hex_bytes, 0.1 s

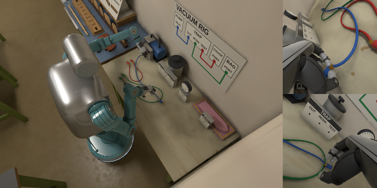R -22 1076 606, 6 100 4, 87 -7 49, 34, tips 15 23 124, 21 71 125, 4 71 125. L -47 1144 1023, 17 98 10, -51 0 86, 3, tips 18 -34 106, 20 -58 107, 6 -45 63. Base. Camera 1179, -5 87 49, 100 6 0

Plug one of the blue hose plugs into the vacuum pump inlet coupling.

800800800800800800A668008008008008008008008008007F6803804800800800FFF800800800800800800800800800800800800
